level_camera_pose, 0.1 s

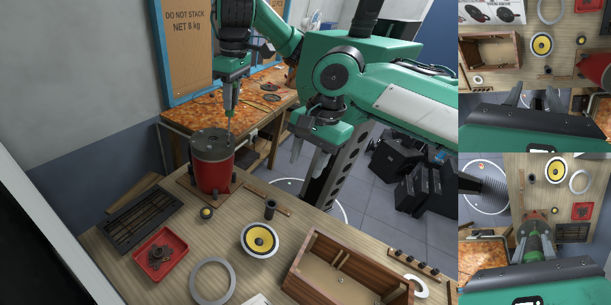R 13 234 528, 0 100 0, -49 0 -87, 29. L 186 305 359, 0 100 0, -63 0 78, 50. Base. Camera 602, 2 61 79, 100 -4 0
R503559382500600500451500413029 L546576340500600500437500578050 B500500500

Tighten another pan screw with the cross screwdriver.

R503558382500600500453500411000
